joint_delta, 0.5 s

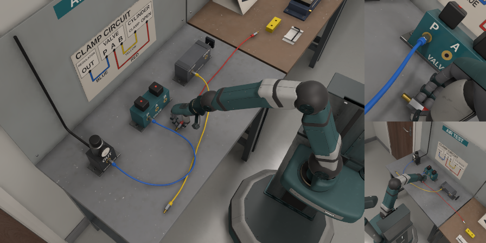R joints 82 19 110 14 9, 163 -554 15, 9 0 -100, 3 -100 0, 11, tips 16 33 124, 21 59 125, 4 58 125. Torso joints 482. Base. Camera 785 -119 1238, -44 -30 -85, -55 83 -1

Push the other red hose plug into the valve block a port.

R500492494516511489t501518494i499489495m500493497 B500500500
